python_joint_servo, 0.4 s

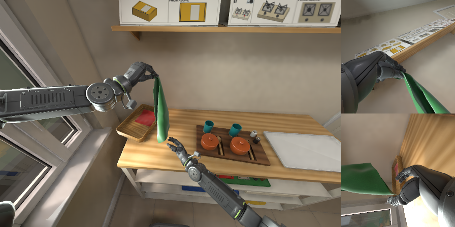R joints 12 21 -49 91 54 7 96, 498 39 989, 28 90 35, 87 -8 -49, 49, tips 13 8 104, 20 70 105, 5 70 105, -8 34 55, -18 33 50. L joints 116 60 -115 124 156 31 -56, 561 102 1341, 72 -51 -47, -39 27 -88, 0, tips 13 -37 105, 24 -43 106, 5 -40 105, -8 -36 47, -18 -35 42. Torso joints 852. Base. Head 4 42. Camera 137 7 1529, 74 5 -67, 7 -100 0
right.servo_j([0.204, 0.372, -0.850, 1.588, 0.934, 0.120, 1.680])
right.gripper.move(0.049)
right.move_thumb(0.013, 0.008, 0.104)
right.move_index(0.020, 0.070, 0.105)
right.move_middle(0.005, 0.070, 0.105)
right.move_ring(-0.008, 0.034, 0.055)
right.move_little(-0.018, 0.033, 0.050)
left.servo_j([2.023, 1.051, -1.999, 2.167, 2.719, 0.539, -0.984])
left.gripper.move(0.000)
left.move_thumb(0.013, -0.037, 0.105)
left.move_index(0.024, -0.043, 0.106)
left.move_middle(0.005, -0.040, 0.105)
left.move_ring(-0.008, -0.036, 0.047)
left.move_little(-0.018, -0.035, 0.042)
torso.move(0.852)
base.move(0.000, 0.000, 0.000)
head.move(0.070, 0.732)

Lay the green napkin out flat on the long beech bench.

right.servo_j([0.225, 0.327, -0.894, 1.517, 1.025, 0.164, 1.804])
right.move_middle(0.005, 0.071, 0.105)
right.move_ring(-0.008, 0.034, 0.056)
right.move_little(-0.018, 0.033, 0.051)
left.servo_j([2.023, 1.051, -1.999, 2.167, 2.718, 0.540, -0.984])
left.move_thumb(0.016, -0.065, 0.093)
left.move_index(0.017, -0.031, 0.101)
left.move_middle(0.004, -0.028, 0.098)
left.move_ring(-0.009, -0.035, 0.047)
left.move_little(-0.018, -0.034, 0.043)
